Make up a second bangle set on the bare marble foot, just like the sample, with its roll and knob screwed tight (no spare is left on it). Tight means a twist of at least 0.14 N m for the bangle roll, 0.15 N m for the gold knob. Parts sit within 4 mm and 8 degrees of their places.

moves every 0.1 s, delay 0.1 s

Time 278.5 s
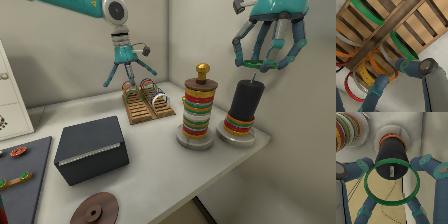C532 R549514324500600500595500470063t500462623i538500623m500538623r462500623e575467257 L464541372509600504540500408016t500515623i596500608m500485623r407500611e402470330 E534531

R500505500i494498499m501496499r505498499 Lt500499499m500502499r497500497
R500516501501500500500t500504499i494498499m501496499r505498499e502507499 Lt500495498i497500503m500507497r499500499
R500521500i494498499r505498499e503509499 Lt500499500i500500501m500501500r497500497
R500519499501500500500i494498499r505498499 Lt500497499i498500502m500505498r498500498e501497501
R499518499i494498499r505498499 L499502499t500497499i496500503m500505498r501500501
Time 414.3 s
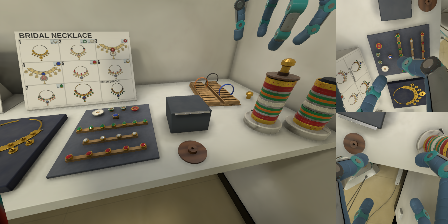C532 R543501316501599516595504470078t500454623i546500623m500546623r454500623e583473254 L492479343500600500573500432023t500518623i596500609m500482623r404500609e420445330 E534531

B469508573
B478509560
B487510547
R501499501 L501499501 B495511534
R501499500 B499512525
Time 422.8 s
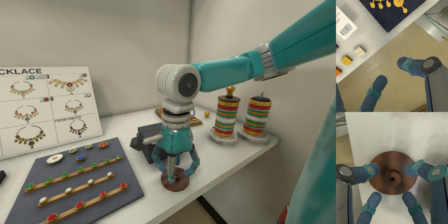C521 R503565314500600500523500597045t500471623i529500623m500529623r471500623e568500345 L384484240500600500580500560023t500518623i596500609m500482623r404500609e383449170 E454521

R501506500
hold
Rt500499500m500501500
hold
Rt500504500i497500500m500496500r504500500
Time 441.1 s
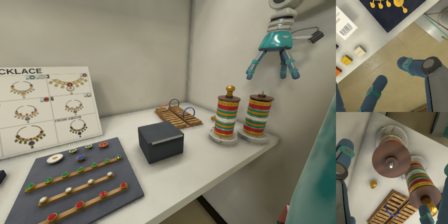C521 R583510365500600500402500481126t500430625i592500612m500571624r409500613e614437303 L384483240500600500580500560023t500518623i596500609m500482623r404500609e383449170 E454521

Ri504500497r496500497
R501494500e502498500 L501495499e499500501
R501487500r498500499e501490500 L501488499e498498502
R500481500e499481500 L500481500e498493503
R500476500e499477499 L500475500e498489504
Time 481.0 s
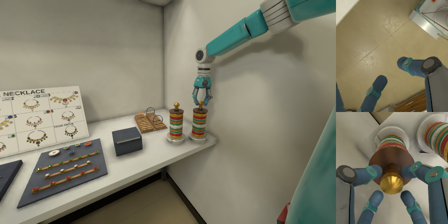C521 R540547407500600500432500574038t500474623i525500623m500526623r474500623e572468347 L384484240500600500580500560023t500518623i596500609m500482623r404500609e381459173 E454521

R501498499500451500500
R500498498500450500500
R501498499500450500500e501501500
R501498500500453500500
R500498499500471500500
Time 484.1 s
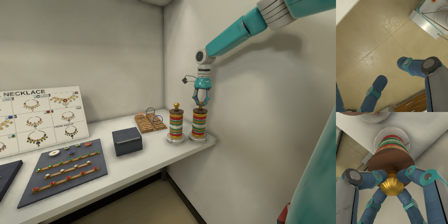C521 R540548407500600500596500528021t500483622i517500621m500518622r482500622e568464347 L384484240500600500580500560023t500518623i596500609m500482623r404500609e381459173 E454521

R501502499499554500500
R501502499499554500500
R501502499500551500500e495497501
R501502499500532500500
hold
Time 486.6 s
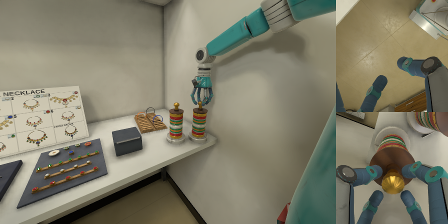C521 R540547407500600500478500597038t500475623i525500623m500526623r474500623e572467347 L384484240500600500580500560023t500518623i596500609m500482623r404500609e381459173 E454521

R500498500500446500500
R501498500500445500500
R501498500500445500500
R500498500500446500500e500502500
R500498499500446500500
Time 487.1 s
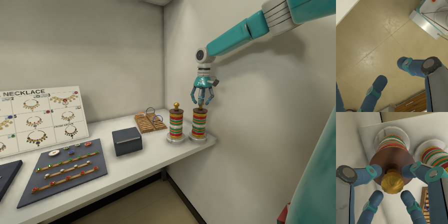C521 R540547407500600500402500521039t500474624i525500623m500526623r474500623e572469347 L384484240500600500580500560023t500518623i596500609m500482623r404500609e381459173 E454521

R500498499500449500500
R502499499500468500500
hold
hold
hold
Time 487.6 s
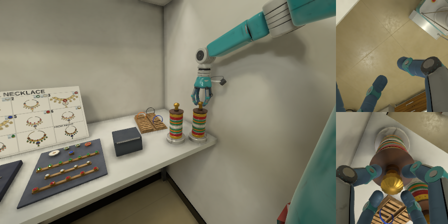C521 R540547407500600500404500472039t500474624i525500623m500526623r474500623e573470347 L384484240500600500580500560023t500518623i596500609m500482623r404500609e381459173 E454521

Rt500509500i492500500m500491500r509500500
Rt500513500i488500500m500487500r513500500
Rt500513500i488500500m500487500r513500500
Rt500503498i495500498m500494497r506500497
Rt500511493i485500491m500483490r517500490
Rt500517488i477500484m500474482r526500482
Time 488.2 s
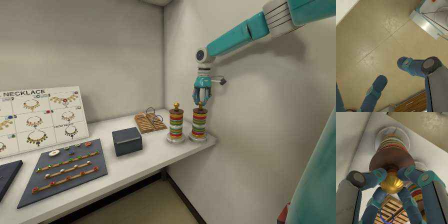C521 R540547407500600500404500473024t500482625i518500624m500519625r481500625e573470347 L384484240500600500580500560023t500518623i596500609m500482623r404500609e381459173 E454521

Rt500514492i481500489m500479487r522500487
R500497500t500514492i481500489m500479487
R500498500
R501501499
R501502499500512500500e498498500
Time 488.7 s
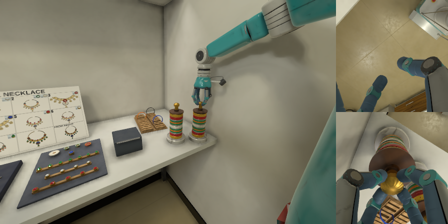C521 R540547407500600500404500473022t500483623i517500622m500518623r482500623e573470347 L384484240500600500580500560023t500518623i596500609m500482623r404500609e381459173 E454521

R501502499500534500500t500515491i479500488m500477487r523500486
R501502500500549500500t500517490i477500486m500475485r526500484
R501502500500554500500t500519489i474500484m500472483r528500482
R501502499499555500500t500520488i473500482m500471481r529500480e496498501
R501502499499555500500
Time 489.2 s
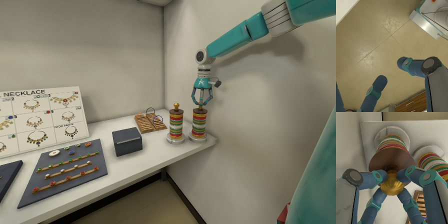C521 R540548407500600501406500535021t500483622i517500622m500518622r482500623e572469347 L384484240500600500580500560023t500518623i596500609m500482623r404500609e381459173 E454521

R501502499500555500500r529500481
R502502499500555500500
R502502500499555500500e494497501
R501501500499555500500
R501501500500555499500
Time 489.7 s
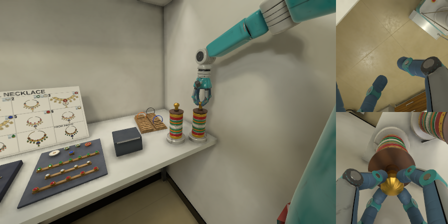C521 R540548407500600500492500600021t500483622i517500622m500518622r483500622e570467347 L384484240500600500580500560023t500518623i596500609m500482623r404500609e381459173 E454521

R501501500500555500500
R501502500500555500500
R502502500500555500500e495498502
R502502500500555500500
R501502500500555500500
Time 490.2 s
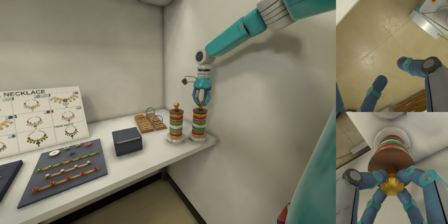C521 R540548407500600500575500566021t500483622i517500622m500518622r482500622e569466347 L384484240500600500580500560023t500518623i596500609m500482623r404500609e381459174 E454521

R502502500500555500500
R502502499500555500500e496497501
R502502499500555500500
R502502499499555500500
R502502499499542500500
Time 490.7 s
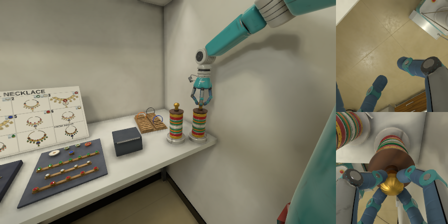C521 R540548407500600500592501460021t500483622i517500622m500518622r482500622e568464347 L384484240500600500580500560023t500518623i596500609m500482623r404500609e381459173 E454521

R501502499500520499500
R501502499500506499500
hold
hold
R501500499t500510495i485500493m500484492r516500492
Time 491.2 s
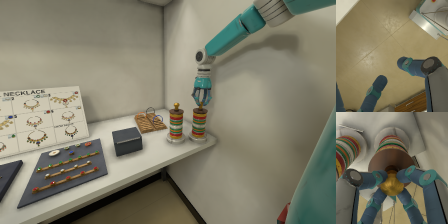C521 R540547407500600500577500436022t500483622i517500622m500518622r482500623e567464347 L384484240500600500580500560023t500518623i596500609m500482623r404500609e381459173 E454521

R501498499t500499500i499500500m500499500r501500500
R501497499t500499500i501500500m500501500r499500500e499496499
R501496499500496500500t500498500i502500500m500502500r498500500e499497500
R501496499500477500500t500497499i503500499m500503499r497500499e502499499
R501497498500457500500t500495500i505500500m500505500r495500500e503501500
R501498498500448500500t500495500i505500500r495500500
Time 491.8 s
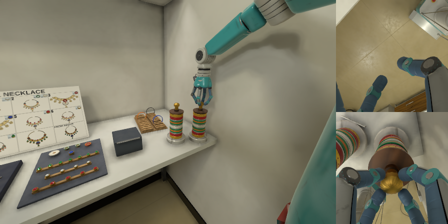C521 R540547407500600500590500456029t500479622i520500622m500521622r479500623e567463347 L384484240500600500580500560023t500518623i596500609m500482623r404500609e381459173 E454521

R501499500500446500500t500496501i504500501
R500498500500446500500
R501498500500446500500m500501500e501503501
R501498499500446500500
R500498499500446500500i501500500
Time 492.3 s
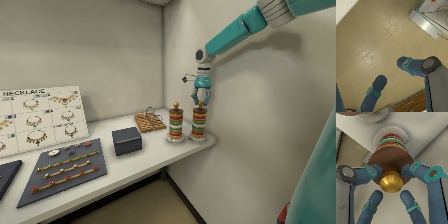C521 R540547407500600500578500562037t500474623i525500623m500525623r474500623e570465347 L384484240500600500580500560023t500518623i596500609m500482623r404500609e381459173 E454521

R501498499500446500500
R501498499500446500500e502501500
R500498500500446500500
R500498500500446500500
R501499500499445500500
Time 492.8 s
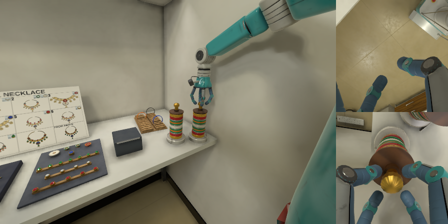C521 R540547407500600500488500599038t500474623i526500623m500525623r474500623e571467347 L384484240500600500580500560023t500518623i596500609m500482623r404500609e381459173 E454521

R501498500500445500500e500501500
R501498499500446500500
R500498499500446500500
R501499500500446500500
R502498501500446500500
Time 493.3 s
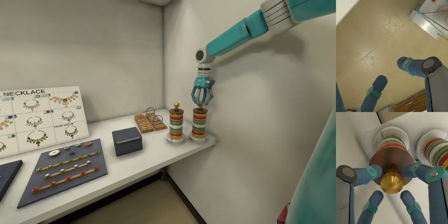C521 R540547407500600500408500540038t500474623i526500623m500525623r474500623e572468347 L384484240500600500580500560023t500518623i596500609m500482623r404500609e381459173 E454521

R501498500500446500500e500501500
R500498499500449500500
R500498499500468500500
hold
hold
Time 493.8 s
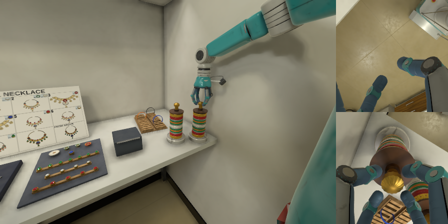C521 R540547407500600500404500472038t500474623i526500623m500525623r474500623e572469347 L384484240500600500580500560023t500518623i596500609m500482623r404500609e381459173 E454521

hold
R500498498t500504500i496500500m500497500r504500500
Rt500512500i489500500m500489500r512500500
R501498498t500512500i489500500m500489500
R501499499i491500500m500491500
R501501499t500505496i493500496m500492495r509500495
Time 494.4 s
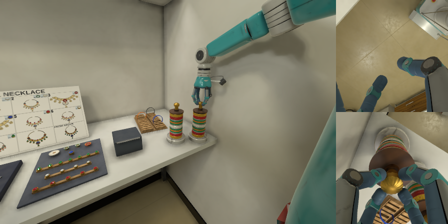C521 R540547407500600500404500473024t500482624i518500624m500520624r480500624e573469347 L384484240500600500580500560023t500518623i596500609m500482623r404500609e381459173 E454521

R501504499500503500500t500513491i481500488m500480487r521500487
R501504499500523500500t500521486i472500480m500470479r530500478
R501503499500544500500m500472481r529500480
R501502499500553500500t500519488i474500483r528500481e497498501
R501502499499555500500r528500482
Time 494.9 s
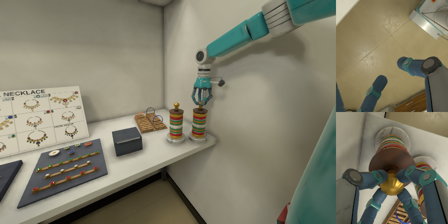C521 R540547407500600501401500516021t500483622i517500622m500518622r482500622e572469347 L384484240500600500580500560023t500518623i596500609m500482623r404500609e381459173 E454521

R501502499499555500500
R501502499500555500500e497496500
R501502499500555500500
R501502499500555500500
R502502499499555500500
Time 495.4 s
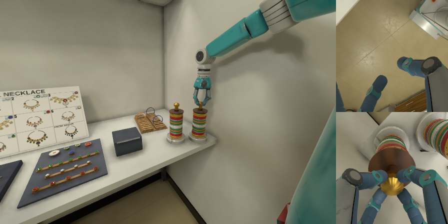C521 R540547407500600500463500593021t500483622i517500622m500518622r482500622e571467347 L384484240500600500580500560023t500518623i596500609m500482623r404500609e381459173 E454521

R502502499499555500500
R502502499500555500500e496496501
R502502499500555500500
R502502499500556500500
R502502499499556500500
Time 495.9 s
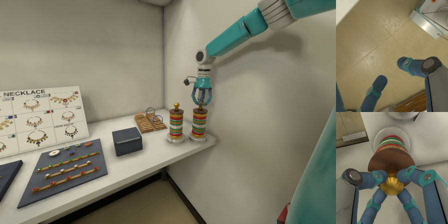C521 R540548407500600500561500580021t500483622i517500622m500518622r482500622e570466347 L384484240500600500580500560023t500518623i596500609m500482623r404500609e381459173 E454521

R502502499499555500500e495498501
R502502499500555499500
R501502498500555499500
R502502498500555500500
R501502498499555500500e495497500
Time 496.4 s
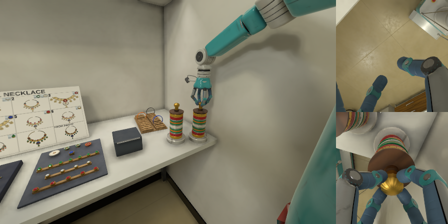C521 R540548407500600501599500488021t500483622i517500622m500518622r482500622e568464347 L384484240500600500580500560023t500518623i596500609m500482623r404500609e381459173 E454521

R501502498499552500500
R501503498500533500500
hold
R501502498
Rt500519489m499473483
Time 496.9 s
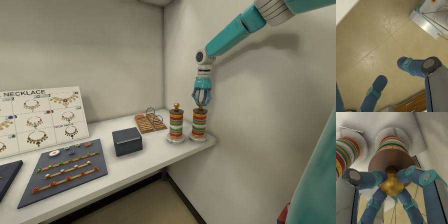C521 R540548407500600501575501434021t500483622i517500622m500518622r482500622e567463347 L384484240500600500580500560023t500518623i596500609m500482623r404500609e381459173 E454521

Rt500515492i479500488m499479488r522500487
R501501498t500505498i492500497m500492497r508500497
R501499498t500499500i501500500m500501500r499500500
R501497498t500498500i502500500m500502500r498500500
R501496498499497500500t500497500i503500500m500503500r497500500
R501496498500478500500t500497500i503500500m500503500r497500500
R501497499500457500500r497500500e502501499
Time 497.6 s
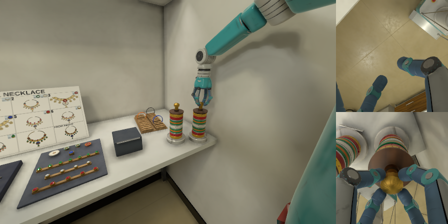C521 R540547407500600500577500436027t500479622i520500622m500520622r480500622e568463347 L384484240500600500580500560023t500518623i596500609m500482623r404500609e381459173 E454521

R501497499500447500500
R500497500500445500500
R501498500500446500500t500499500i502500500m500501500r498500500
R501498499500446500500t500498500m500502500e502502500
R501498499500445500500t500498500i503500500r498500500
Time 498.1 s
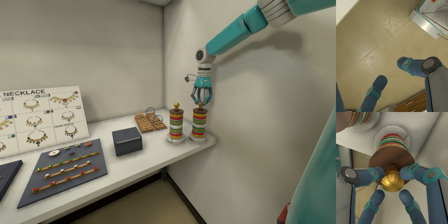C521 R540547407500600500594500534032t500477622i523500622m500523622r476500623e570464347 L384484240500600500580500560023t500518623i596500609m500482623r404500609e381459173 E454521

R500498499500445500500t500498501m500502501
R501499500500446500500i502500501m500502501e501502500
R501499500500446501500r499500501
R500499499500446501500t500499500
R500499499500446500500
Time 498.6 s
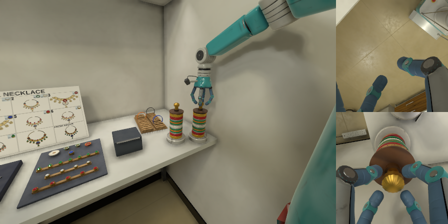C521 R540547407500600500519500598037t500475623i526500623m500525623r474500623e571466347 L384484240500600500580500560023t500518623i596500609m500482623r404500609e381459173 E454521

R500498500500445500500e500502500
R500498499500445500500
R501498499500446500500
R502499500500446500500
R501499500500446500500e500502500
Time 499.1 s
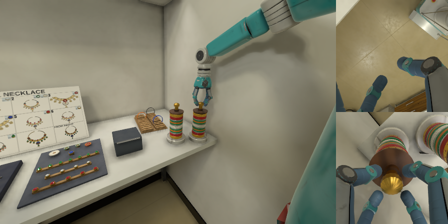C521 R540547407500600500425500567038t500474623i526500623m500525623r474500624e572468347 L384484240500600500580500560023t500518623i596500609m500482623r404500609e381459173 E454521

R501499500500445500500
R500498500500445500500
R501498499501450500500
R500498499501468500500
R500498500500489500500
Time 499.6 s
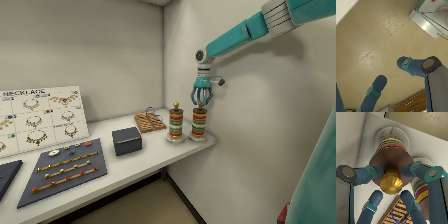C521 R540547407500600500403500476038t500474623i526500623m500525623r474500624e573469347 L384484240500600500580500560023t500518623i596500609m500482623r404500609e381459173 E454521

R500498499
hold
hold
hold
hold
R500498500t500509500i491500500m500492500r509500500
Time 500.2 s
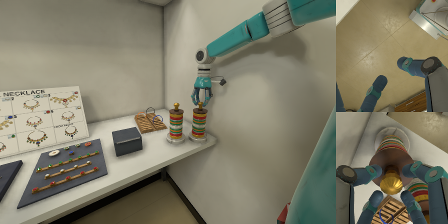C521 R540547407500600500404500472038t500474623i526500623m500525623r474500624e573470347 L384484240500600500580500560023t500518623i596500609m500482623r404500609e381459173 E454521

Rt500512500i487500500m500488500r513500500
R500497500t500512500i487500500m500488500r513500500
Rt500503498i494500497m500495498r506500497
Rt500511493i484500490m500484490r518500489
Rt500515490i478500486m500478486r523500485
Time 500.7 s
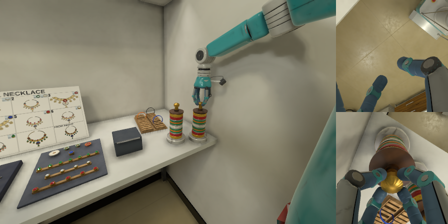C521 R540547407500600500404500473024t500481624i518500624m500519624r481500625e573470347 L384484240500600500580500560023t500518623i596500609m500482623r404500609e381459173 E454521

hold
R501497499
R502499499
R502501499
R501502498500512500500e499499500
R501502499500534500500t500515492i478500487m500478487r523500486
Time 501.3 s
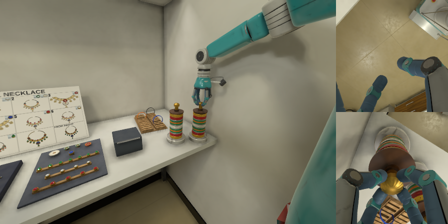C521 R540548407500600500403500475022t500483622i517500623m500518623r482500623e573470347 L384484240500600500580500560023t500518623i596500609m500482623r404500609e381459173 E454521

R501501499500549500500t500517491i476500485m500475485r526500484e497497501
R501501499499554500500t500519489i473500482m500473482r529500481
R501502499499555500500t500520488i472500481m500472481r530500480
R502502499500555500500
R502501499500555500500e498496500
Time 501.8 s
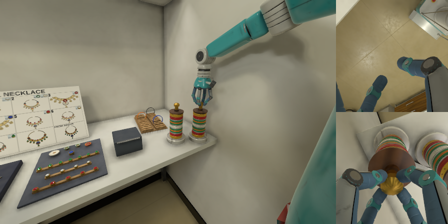C521 R540548407500600500428499570021t500483622i517500622m500518622r482500623e572468347 L384484240500600500580500560023t500518623i596500609m500482623r404500609e381459173 E454521

R502502499499555500500
R502502499499555500500
R502502499500555499500
R502502499500555499500e496496500
R502502499500555500500
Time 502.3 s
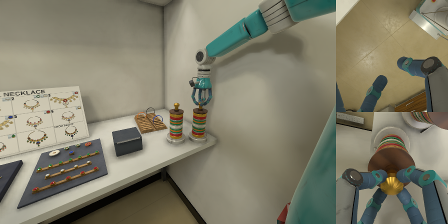C521 R540548407500600500513500599021t500483622i517500622m500517622r482500623e571467347 L384484240500600500580500560023t500518623i596500609m500482623r404500609e381459173 E454521

R502502499499555500500
R502502499499555500500
R502502499500555500500e496495500
R501502499500555500500
R501502499500555499500
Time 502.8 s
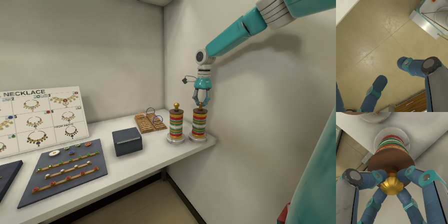C521 R540548407499600500595500530021t500483622i517500622m500517622r482500623e569465347 L384484240500600500580500560023t500518623i596500609m500482623r404500609e381459173 E454521

R501502499499555500500
R501502498499555500500
R501503498500555500500e495495500
R501503498500542499500
R501503498499520499500
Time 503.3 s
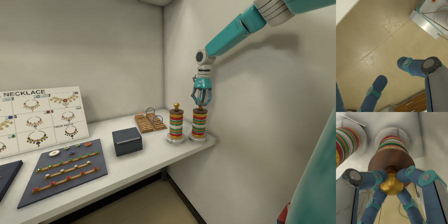C521 R540548407500600501580500440021t500483622i517500622m500517622r482500623e567463347 L384484240500600500580500560023t500518623i596500609m500482623r404500609e381459173 E454521

R501503498499506500500
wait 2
R501501498t500511495i485500493m500485493r516500492
R501500498t500501500i499500500m500499500r501500500
R501498498t500499500i501500500m500501500r499500500
R501497498500496500500t500497500i502500500m500502500r498500500
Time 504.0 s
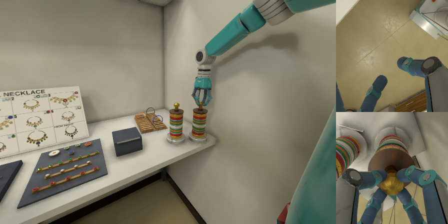C521 R540548407500600500577500436024t500482623i518500623m500519623r481500623e567463347 L384484240500600500580500560023t500518623i596500609m500482623r404500609e381459173 E454521

R501497498500477500500t500497499i503500499m500503499r497500499
R501497498500457500500t500495500i506500500m500505500r494500500
R501498499500448500500t500495500i506500500
R501498500500446500500m500504501e501502500
R501498500500446500500i502500500
